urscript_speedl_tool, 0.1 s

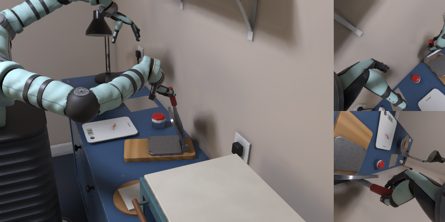R 19 527 1168, 74 59 31, -56 29 78, 19, tips 12 23 104, 18 55 105, 3 54 105. L -158 369 1333, 0 100 0, -93 0 -37, 81, tips 13 10 103, 18 -89 104, 3 -89 105. Camera 783, 0 46 89, 100 -1 0

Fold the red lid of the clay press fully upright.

speedl(in_tool([-0.093, -0.095, 0.148, -0.06, -0.12, 0.18]), a=5) # right
rq_move(202) # right
set_thumb([0.000, 0.000, 0.000]) # right
set_index([0.000, 0.000, 0.000]) # right
set_middle([0.000, 0.000, 0.000]) # right
speedl(in_tool([0.000, 0.000, 0.000, 0.00, 0.00, 0.00]), a=5) # left
rq_move(0) # left
set_thumb([0.000, 0.000, 0.000]) # left
set_index([0.000, 0.000, 0.000]) # left
set_middle([0.000, 0.000, 0.000]) # left
